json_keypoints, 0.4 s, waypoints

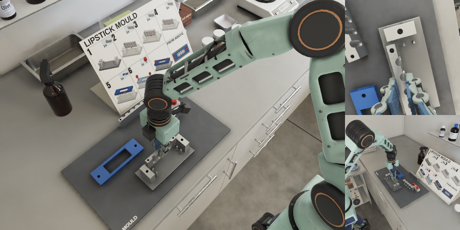R 471 143 986, 2 0 -100, -100 -7 -2, 12. Base. Camera 118 411 1785, 43 -39 -81, -67 -75 0
{"arm": {"points": [468.2, 143.5, 1106.0, 487.1, 144.6, 986.4, 455.0, 142.3, 985.7]}, "base": [0.0, 0.0, 0.000]}

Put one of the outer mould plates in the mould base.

{"arm": {"points": [468.1, 143.6, 1094.2, 481.0, 144.2, 974.5, 461.1, 142.7, 974.0]}}
